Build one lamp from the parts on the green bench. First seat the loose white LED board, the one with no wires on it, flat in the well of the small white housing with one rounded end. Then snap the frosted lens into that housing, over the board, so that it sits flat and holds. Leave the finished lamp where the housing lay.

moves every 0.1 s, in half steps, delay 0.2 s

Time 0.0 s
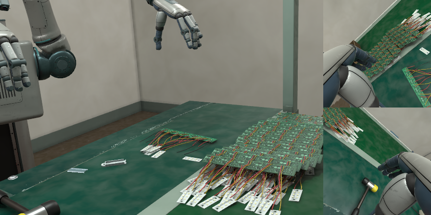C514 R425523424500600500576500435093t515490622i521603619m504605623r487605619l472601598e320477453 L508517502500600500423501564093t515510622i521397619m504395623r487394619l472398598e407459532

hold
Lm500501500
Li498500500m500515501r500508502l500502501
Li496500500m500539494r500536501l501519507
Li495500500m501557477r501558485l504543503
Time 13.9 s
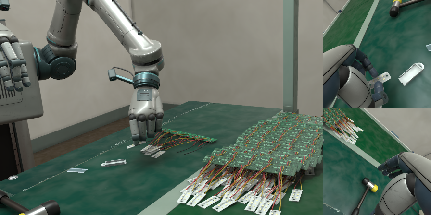C514 R425523424499600500576500435093t515490622i521603619m504605623r487605619l472601598e320477453 L479569451490599499496500600000t518465605i519441605m507467572r492471566l483469559e442469524

L477510502502488501500
hold
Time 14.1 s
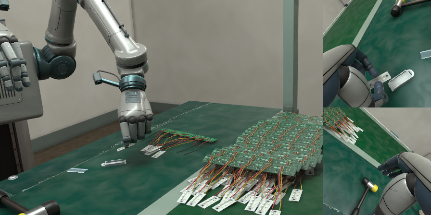C514 R425522424500600500576500435093t515490622i521603619m504605623r487605619l472601598e320477453 L473571452490599498483500599000t518465605i519441605m507467572r492471566l483469559e437466525

L500500500
hold
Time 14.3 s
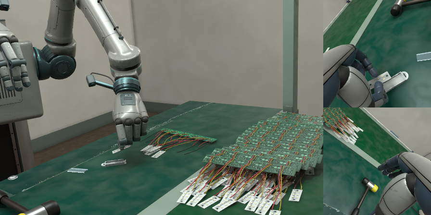C514 R425523424500600500576500435093t515490622i521603619m504605623r487605619l472601598e320477453 L472572452490599498481500598000t518465605i519441605m507467572r492471566l483469559e436465526

L497502500500500500500
L486516498500496500500
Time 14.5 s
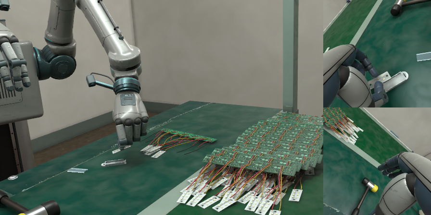C514 R426523424500600500576500435093t515490622i521603619m504605623r487605619l472601598e320477453 L472571452490599498482500598000t518465605i519441605m507467572r492471566l483469559e436465526

L475530495499492502500
L480532496499492502500e521508503
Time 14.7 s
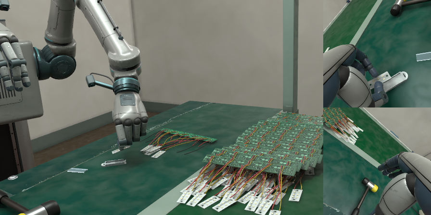C514 R425522424500600500576500435093t515490622i521603619m504605623r487605619l472601598e320477453 L471573452490599498480500598000t518465605i519441605m507467572r492471566l483469559e437465526

L490526499499494502500e520508501
L497514500e513504500
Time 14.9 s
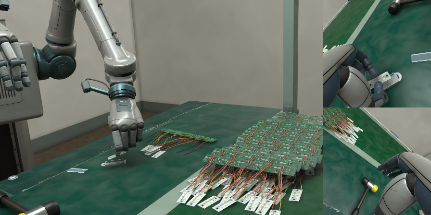C514 R425523424500600500576500435093t515490622i521603619m504605623r487605619l472601598e320477453 L468577452489599498477500597000t518465605i519441605m507467572r492471566l483469559e439466526

Le506502500
hold
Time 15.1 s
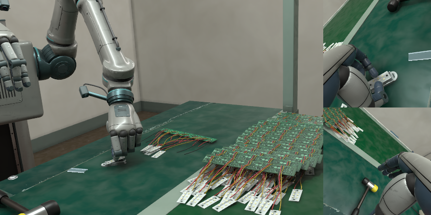C514 R426522424500600500576500435093t515490622i521603619m504605623r487605619l472601598e320477453 L468578452489599497476500597000t518465605i519441605m507467572r492471566l483469559e441467526

hold
L500500500500506500500
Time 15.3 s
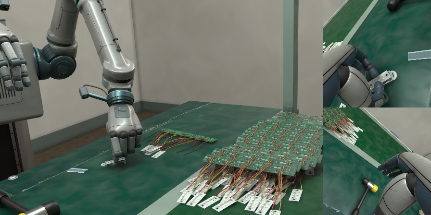C514 R425522424500600500576500435093t515490622i521603619m504605623r487605619l472601598e320477453 L468578452489599497476500597000t518465605i519441605m507467572r492471566l483469559e441467526

L500502500500516500500
L500504500500518500500t498497497r500499498
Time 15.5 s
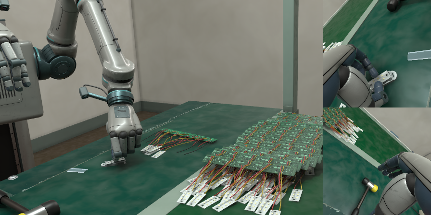C514 R425523424500600500576500435093t515490622i521603619m504605623r487605619l472601598e320477453 L468578452489599497478500598000t518465605i519441605m507467572r492471566l483469559e441467526

L500504500
L502504501
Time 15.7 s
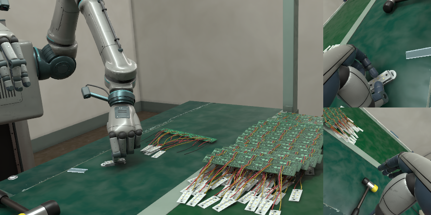C514 R426523424500600500576500435093t515490622i521603619m504605623r487605619l472601598e320477453 L468579452489599498485500599000t518465604i519441605m507467572r492471566l483469559e442468525

L500506500
L500500500
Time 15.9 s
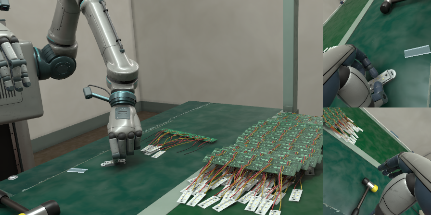C514 R425523424500600500576500435093t515490622i521603619m504605623r487605619l472601598e320477453 L468579452488599498486500599000t517465604i519440605m507467572r492471566l483469559e442468525

hold
hold
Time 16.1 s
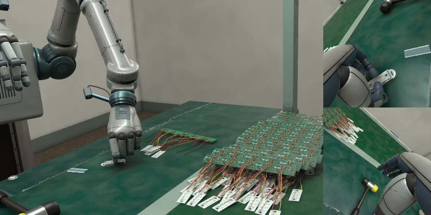C514 R425522424500600500576500435093t515490622i521603619m504605623r487605619l472601598e320477453 L468579452488599498486500599000t517465604i519440605m507467572r492471566l483469559e442468525

hold
hold
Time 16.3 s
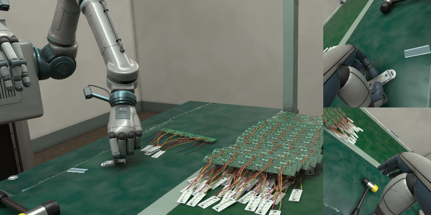C514 R425523424500600500576500435093t515490622i521603619m504605623r487605619l472601598e320477453 L468579452488599498486500599000t517465604i519440605m507467572r492471566l483469559e442468525

hold
L499500502500498500500
L499500502500494500500
hold
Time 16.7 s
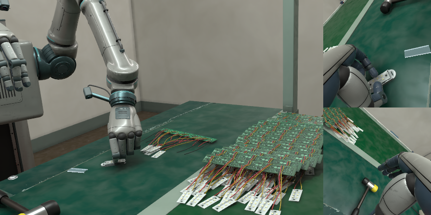C514 R425523424500600500576500435093t515490622i521603619m504605623r487605619l472601598e320477453 L468579452488599498485500599000t517465604i519440605m507467572r492471566l483469559e442468525

hold
L500500500
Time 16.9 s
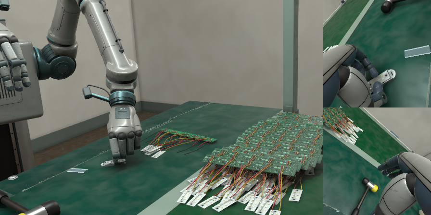C514 R425522424500600500576500435093t515490622i521603619m504605623r487605619l472601598e320477453 L468579452489599498483500599000t517465604i519440605m507467572r492471566l483469559e442468526

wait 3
L500500500500498500500
hold
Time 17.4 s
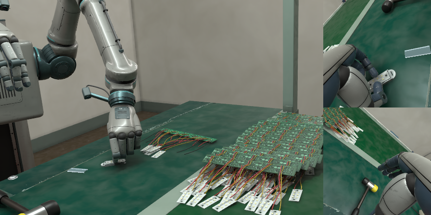C514 R425523424500600500576500435093t515490622i521603619m504605623r487605619l472601598e320477453 L468579452489599498483500599000t517465604i519440605m507467572r492471566l483469559e442468526

hold
Lt500498499i501505498
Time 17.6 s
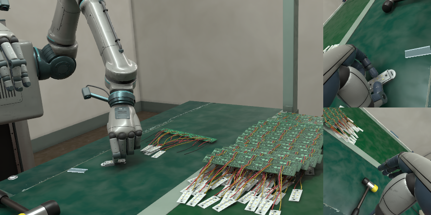C514 R425523424500600500576500435093t515490622i521603619m504605623r487605619l472601598e320477453 L468579452489599498482500598000t517465604i519440605m507467572r492471566l483469559e442468526

Lt500499499i500502499r500500499l500500501
Lt500501500i500499500r500500499l500500499
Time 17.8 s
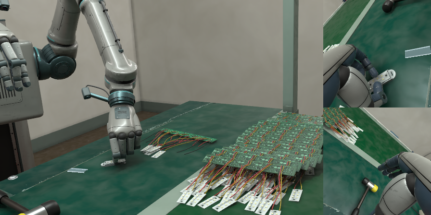C514 R426523424500600500576500435093t515490622i521603619m504605623r487605619l472601598e320477453 L468579452489599498482500598000t517465604i519440605m507467572r492471566l483469559e442468526

Lt500503500i500497500r499500500l501500500
Lt500505500i499496501r499500500l501500500
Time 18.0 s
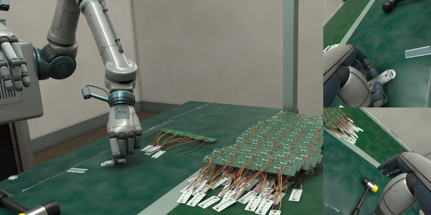C514 R425523424500600500576500435093t515490622i521603619m504605623r487605619l472601598e320477453 L468579452489599498482500598000t517465604i519440605m507467572r492471566l483469559e442468526

Lt500503500i499496501m500500504r500500503l500500502
Li500498500m500499507l500499505
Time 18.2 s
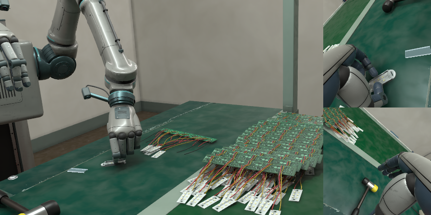C514 R426523424500600500576500435093t515490622i521603619m504605623r487605619l472601598e320477453 L468579452489599498482500598001t517468604i518438605m507467572r492471566l483469558e442468526

Lm500498507r500500503l500500505
Lt501500500m500498506r499500503l500499508
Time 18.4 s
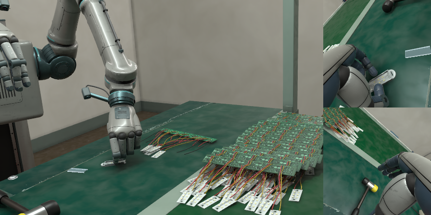C514 R425523424500600500576500435093t515490622i521603619m504605623r487605619l472601598e320477453 L468579452489599498482500598003t517469604i518436605m507467576r492471569l483469560e442468526

Lm500498505r499499503l500499507
L500498500r500499503l500499506
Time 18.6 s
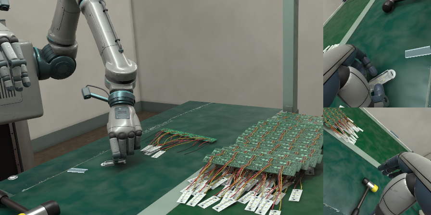C514 R426523424500600500576500435093t515490622i521603619m504605623r487605619l472601598e320477453 L468579452489599498482500598004t517469604i518436605m507466580r492471571l482469564e442468526

Lm499499503r500499503
L500498500m499499503r500499503
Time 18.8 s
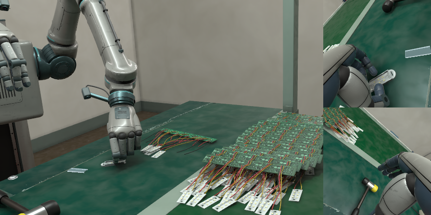C514 R426523424500600500576500435093t515490622i521603619m504605623r487605619l472601598e320477453 L468579452489599498482500598004t518469604i518436605m507465583r492470574l482469567e442468526

Lr500499503l500499502
Lm500499502
Lm500500502
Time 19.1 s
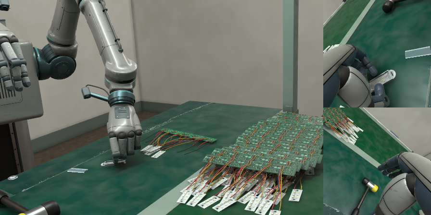C514 R426523424500600500576500435093t515490622i521603619m504605623r487605619l472601598e320477453 L468579452489599498482500598005t518469604i518435605m506464585r492469578l482468570e442468526

hold
L500498500t500501500i500499500
L496484499500506500500
L490472497500512503500
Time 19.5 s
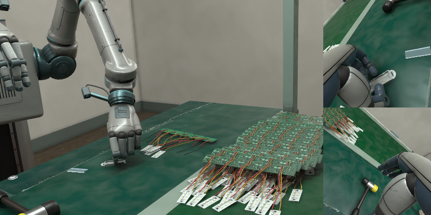C514 R426523424500600500576500435093t515490622i521603619m504605623r487605619l472601598e320477453 L468578452488599498482500598005t518469604i518435605m506464587r492469578l482468570e442467526

L482472490500518506500
L476478485500526506500
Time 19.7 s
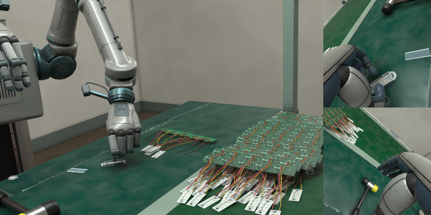C514 R426523424499600500576500435093t515490622i521603619m504605623r487605619l472601598e320477453 L466575452488599498487500599006t518470604i518435605m506464587r492469578l482468570e439466526

L473486482499530507500
L467494483501530508500
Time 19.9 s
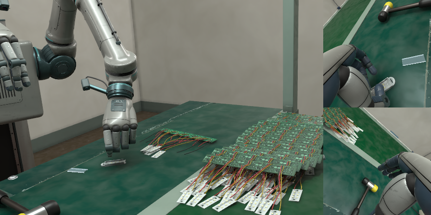C514 R425522424500600500576500435093t515490622i521603619m504605623r487605619l472601598e320477453 L464573450486599499496500600006t518470604i518435605m506464587r492469578l482468570e438466525

L467500483501530508500
L467502480501530508500e508516475
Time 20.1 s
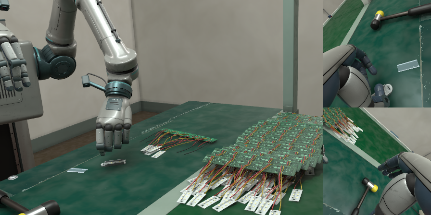C514 R426523424499600500576500435093t515490622i521603619m504605623r487605619l472601598e320477453 L460572448482598501507500600006t518470604i518435605m506464587r492469578l482468570e439467524

L469508481502530507500
L470512483502526507500
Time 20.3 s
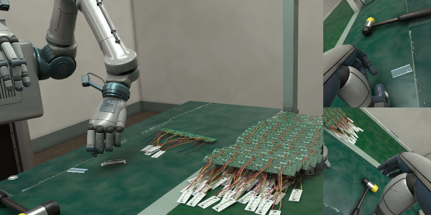C514 R426522424500600500576500435093t515490622i521603619m504605623r487605619l472601598e320476453 L456572446480598504519500598006t518470604i518435605m506464587r492469578l482468570e440469521

L482508490500516506500
hold
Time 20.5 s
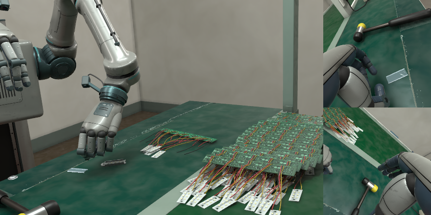C514 R425523424500600500576500435093t515490622i521603619m504605623r487605619l472601598e320476453 L453573444478597507529499596006t518470604i518435605m506464587r492469578l482468570e441471518

L500500500
L500500500500500500500
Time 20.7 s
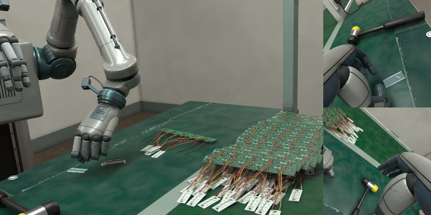C514 R426523424499600500576500435093t515490622i521603619m504605623r487605619l472601598e320476453 L452574444477597508532500595006t518470604i518435605m506464587r492469578l482468570e442472518

L497502500
L479512506
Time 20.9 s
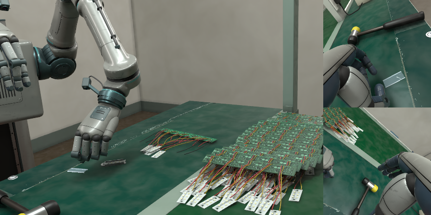C514 R425522424500600500576500435093t515490622i521603619m504605623r487605619l472601598e320476453 L452574444477597508532500595006t518470604i518435605m506464587r492469578l482468570e442472518

L463522510
L465526510
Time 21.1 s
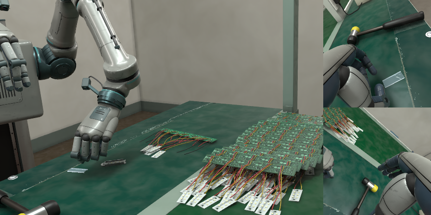C514 R426523424500600500576500435093t515490622i521603619m504605623r487605619l472601598e320476453 L452574444477597508532500595006t518470604i518435605m506464587r492469578l482468570e442472518

L479524506
L489518504
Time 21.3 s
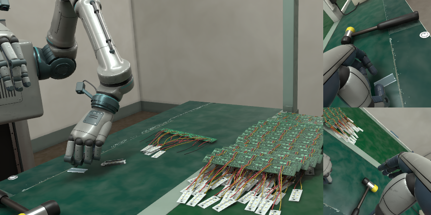C514 R425522424500600500576500435093t515490622i521603619m504605623r487605619l472601598e320476453 L447578445477597508531500595006t518470604i518435605m506464587r492469578l482468570e442472518

hold
hold
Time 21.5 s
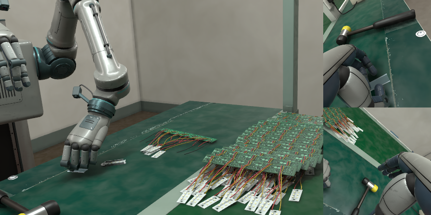C514 R425523424500600500576500435093t515490622i521603619m504605623r487605619l472601598e320476453 L445580446477597508532500595006t518470604i518435605m506464587r492469578l482468570e442472518

hold
L503500500
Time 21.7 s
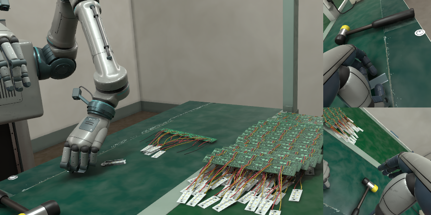C514 R425522424500600500576500435093t515490622i521603619m504605623r487605619l472601598e320476453 L445580446477597508532500595006t518470604i518435605m506464587r492469578l482468570e442472518

L503504500
L502506501
L502506501
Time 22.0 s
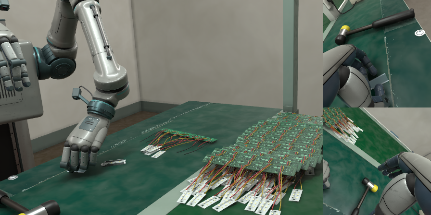C514 R425523424500600500576500435093t515490622i521603619m504605623r487605619l472601598e320476453 L445580446477597508532500595006t518470604i518435605m506464587r492469578l482468570e443473518

L502508501i499500500
L500500500
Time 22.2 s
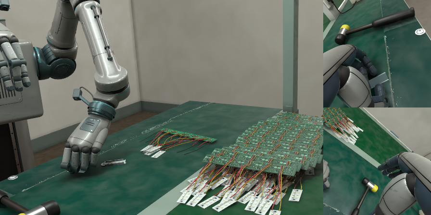C514 R425522424500600500576500435093t515490622i521603619m504605623r487605619l472601598e320476453 L445581446477597508532500595006t518470604i518435605m506464587r492469578l482468570e443473518

hold
hold
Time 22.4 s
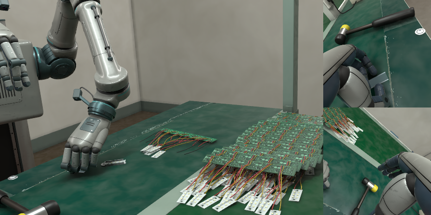C514 R425522424500600500576500435093t515490622i521603619m504605623r487605619l472601598e320476453 L445581446477597507532500595006t518470604i518435604m506464587r492469578l482468570e443473518

hold
hold
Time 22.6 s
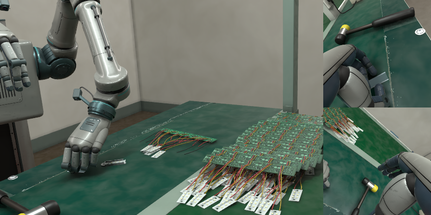C514 R425523424500600500576500435093t515490622i521603619m504605623r487605619l472601598e320476453 L445580446477597508532500595006t518470604i518435605m506464587r492469578l482468570e443473518

hold
L500502500
Lt500495500i501504500
hold
Li501505499
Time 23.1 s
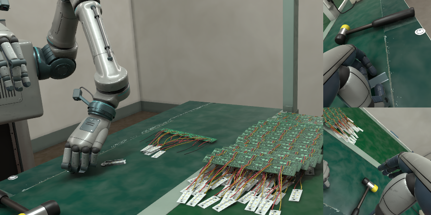C514 R425522424500600500576500435093t515490622i521603619m504605623r487605619l472601598e320476453 L445581446477597508532500595005t518469604i518436605m506464587r492469578l482468570e443473518

Li500505499
L500502500t499498500i500505499
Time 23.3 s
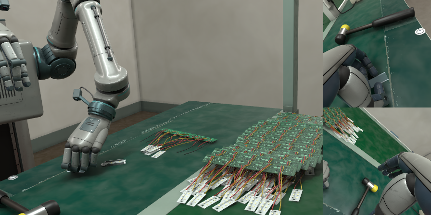C514 R425522424500600500576500435093t515490622i521603619m504605623r487605619l472601598e320476453 L445581446477597508532500595000t518466604i519439605m506464587r492469578l482468570e443473518

Lt500501500i500501500
Lt500500498i501503498m500500498r500501498l501500499
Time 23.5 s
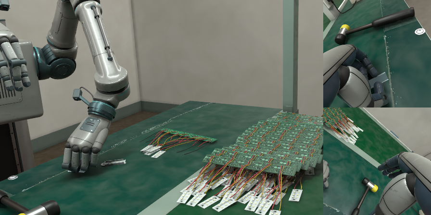C514 R425522424500600500576500435093t515490622i521603619m504605623r487605619l472601598e320476453 L445581446477597508532500595000t518466604i519440604m506464587r492469578l482468570e443473518

L502500501t500498498i501504498m500502496r500501496l501501496
L504486501500498500500i500503498m500502496l502501496
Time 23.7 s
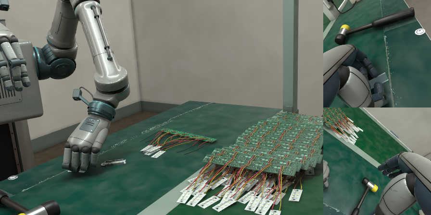C514 R425523424500600500576500435093t515490622i521603619m504605623r487605619l472601598e320476453 L445581446477597508532500595000t518466604i519441604m506464586r492469578l482468570e443473518

L510468501500492500500t500496499i500504498m500502496r500501496l502501496
L528456508500480500500m501502496r500501496l501501496
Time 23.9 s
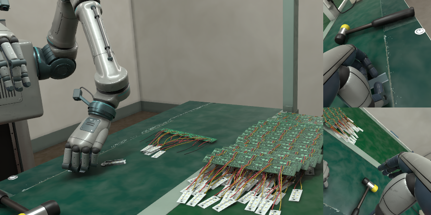C514 R426523424499600500576500435093t515490622i521603619m504605623r487605619l472601598e320476453 L446580446477597508531500595000t518466604i519441604m506465584r492469575l483469567e442472518

L548452515500470500500t500497498m501501496r500501496l501501496
L567462517500466500500m500501496r500501496l501500497e492480528
